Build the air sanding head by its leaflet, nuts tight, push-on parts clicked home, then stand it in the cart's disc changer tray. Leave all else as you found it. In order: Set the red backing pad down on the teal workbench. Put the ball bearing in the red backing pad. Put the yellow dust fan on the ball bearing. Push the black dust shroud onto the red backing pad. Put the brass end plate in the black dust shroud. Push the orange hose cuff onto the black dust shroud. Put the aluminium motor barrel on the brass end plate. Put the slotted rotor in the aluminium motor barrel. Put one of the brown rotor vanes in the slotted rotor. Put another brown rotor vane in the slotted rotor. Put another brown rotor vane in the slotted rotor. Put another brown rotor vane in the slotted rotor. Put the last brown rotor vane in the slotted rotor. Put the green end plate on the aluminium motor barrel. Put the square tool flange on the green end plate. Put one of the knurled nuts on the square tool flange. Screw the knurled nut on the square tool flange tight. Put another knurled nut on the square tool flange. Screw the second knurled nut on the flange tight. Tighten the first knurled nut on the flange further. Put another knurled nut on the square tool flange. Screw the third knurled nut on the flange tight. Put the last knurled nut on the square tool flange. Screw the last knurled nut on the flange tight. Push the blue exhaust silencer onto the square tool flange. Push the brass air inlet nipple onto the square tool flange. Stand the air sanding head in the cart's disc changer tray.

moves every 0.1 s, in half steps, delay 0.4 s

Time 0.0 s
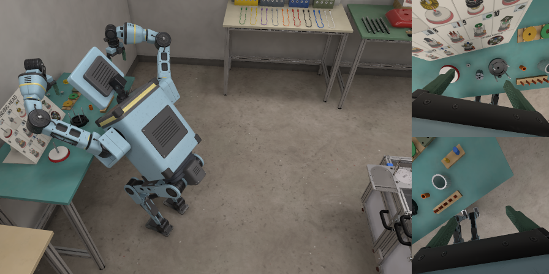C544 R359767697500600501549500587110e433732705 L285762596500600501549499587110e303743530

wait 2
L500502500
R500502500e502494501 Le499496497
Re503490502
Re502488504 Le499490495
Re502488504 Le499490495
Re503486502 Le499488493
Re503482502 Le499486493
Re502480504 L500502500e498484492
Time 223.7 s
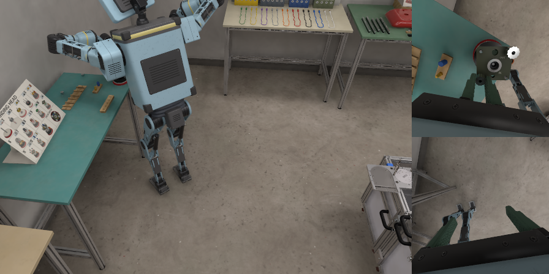C544 R446780780500600500583500556110e515692770 L341790718500600500600500493021e286715668

hold
hold
L500500500500498500510
L500500500500500500509
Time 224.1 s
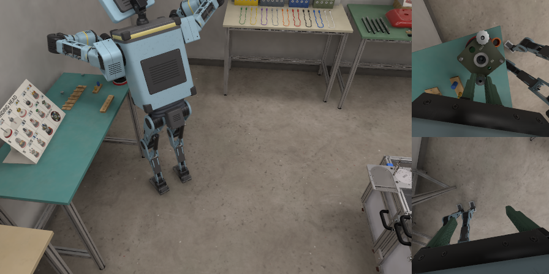C544 R446780780500600500583500555110e515692770 L341790718500600500579500438021e287715668

hold
hold
L500500500500492500500
L500500500500452500500e500496500
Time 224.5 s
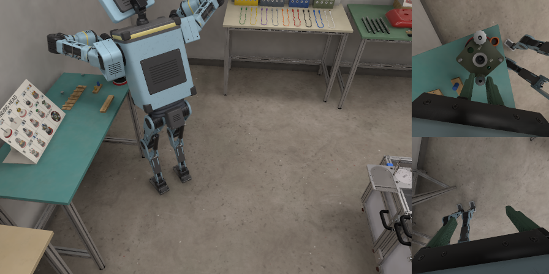C544 R446780780500600500583500555110e515692770 L341790718500600500578500438030e287715668

L500500500500412500500
L500500500500394500500
L500500500500390500500e500502500
L500500500500388500500
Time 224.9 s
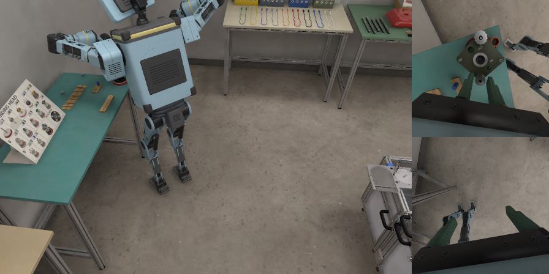C544 R446780780500600500583500555110e515692770 L341790718500600500586500450030e287715668

L500500500500388500500
L500500500498390499500e500502500
L500500500500390500500
L500500500500388500500
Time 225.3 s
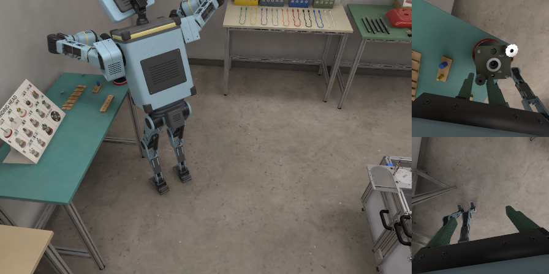C544 R446780780500600500583500556110e515692770 L341790718500600500596500528030e287715668

L500500500500390500500e498502499
L500500500500390500500
L500500500500388500500
L500498500500388500500e502500501
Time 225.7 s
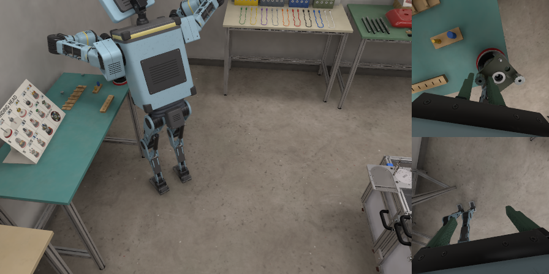C544 R446780780500600500583500556110e515692770 L341790718500600500544500590030e286716667

L500500500500388500500
L500500500500390500500
L500502500500390500500e500504500
L500500500500388500500
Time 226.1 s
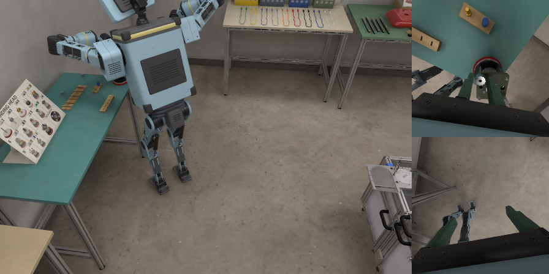C544 R446780780500600500583500556110e515692770 L341790718500600500464500593030e286717667

L500500500499388502500
L500500500499390502500e500502500
L500500500500390500500
L500500500500388500500
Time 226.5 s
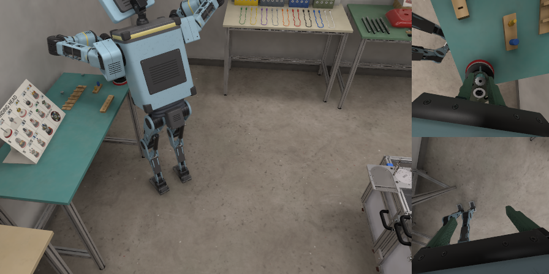C544 R446780780500600500583500555110e515692770 L341790718500600500407500537030e286718667

L498502499500388500500e500504500
L499500502500388500500
L500498500500388500500
L500500500499390502500e501502503
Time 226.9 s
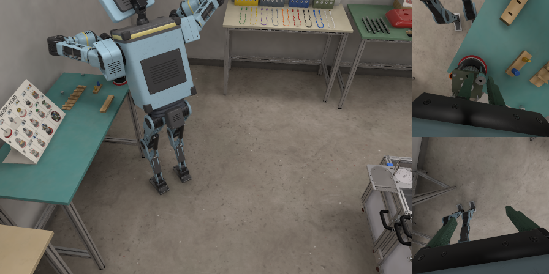C544 R446780780500600500583500555110e515692770 L341790718500600500410500456030e286719667

L500500500499390502500
L502500501500390500500
L500500500500396500500e500502500
L500500500500436500500
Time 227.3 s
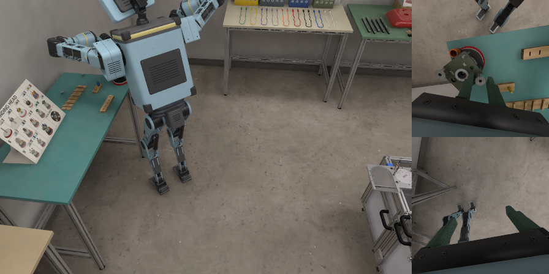C544 R446780780500600500583500556110e515692770 L340790718500600500472500404030e286720667

L500500500500476500500
L500500500500496500500
L500500500500500500471
hold
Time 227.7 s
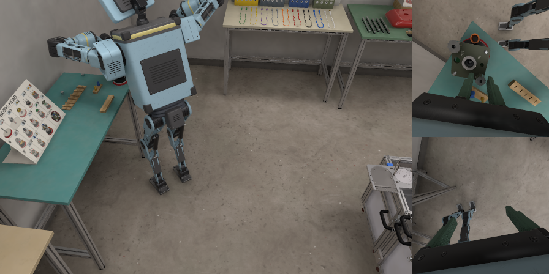C544 R446780780500600500583500555110e515692770 L340790718500600500539500408030e286720667

hold
hold
L500500500500508500500
L500500500500548500500
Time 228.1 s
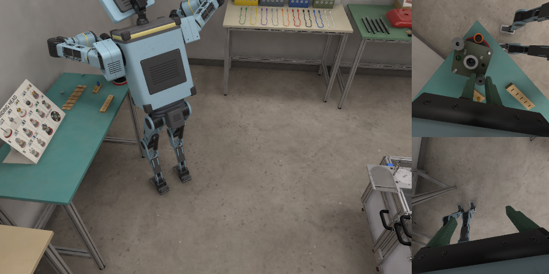C544 R446780780500600500583500556110e515692770 L341790718500600500541500409021e286720667

L500500500500588500500
L500500500500606500500e502492501
L500500500500610500500
L500500500500612500500
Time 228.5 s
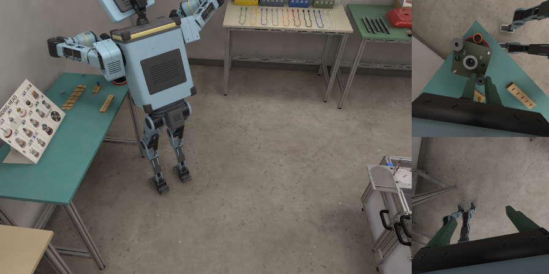C544 R446780780500600500583500555110e515692770 L341790718500600500527500404020e286720667

L500500500500612500500e499494502
L500500500500610500500
L500500500500612500500
L500500500500610500500e502494501
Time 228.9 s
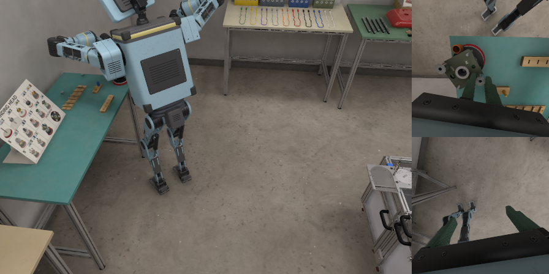C544 R446780780500600500583500555110e515692770 L341790718500600500449500414020e286719667

L500500500500612500500
L500500500500612500500
L500500500500612500500e500494500
L500500500500612500500
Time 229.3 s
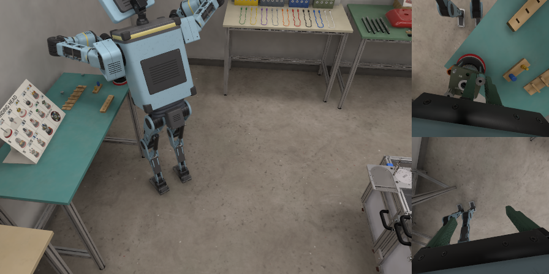C544 R446780780500600500583500556110e515692770 L340790718500600500402500479020e286718667

L500500500500612500500
L500500500498612499500e502494504
L500500500498610499500
L500500500500612500500
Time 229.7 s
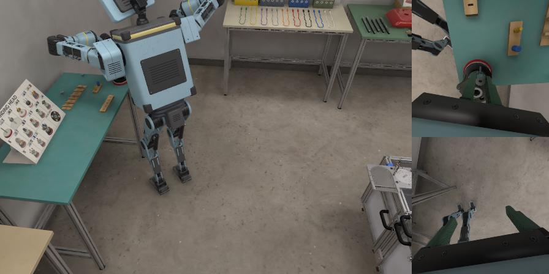C544 R446780780500600500583500555110e515692770 L340790718500600500419500558020e286717667

L500500500500612500500e502496501
L500500500498610499500
L500500500498610499500
L500500500500612500500e501494503
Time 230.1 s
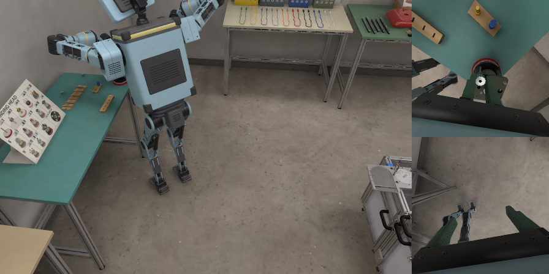C544 R446780780500600500583500555110e515692770 L340790718500600500488500599020e286717667

L500500500500610500500
L500500500500612500500
L500500500500612500500e502496501
L500500500500610500500
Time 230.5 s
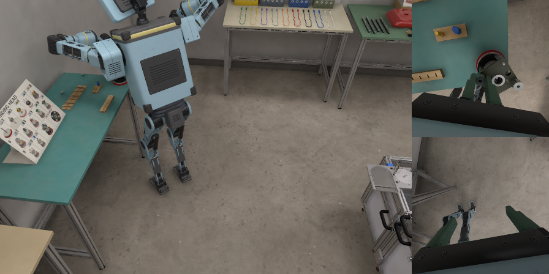C544 R446780780500600500583500555110e515692770 L340790718500600500565500576020e286716668

L500500500500612500500
L500500500500612500500e500494500
L500500500500604500500
L500500500500564500500
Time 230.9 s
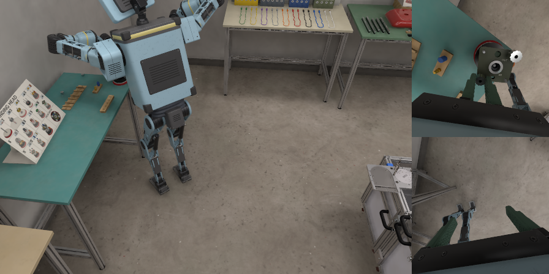C544 R446780780500600500583500556110e515692770 L340790718500600500600500503020e287715668

L500500500500522500500
L500500500500504500500
hold
L500500500500500500510
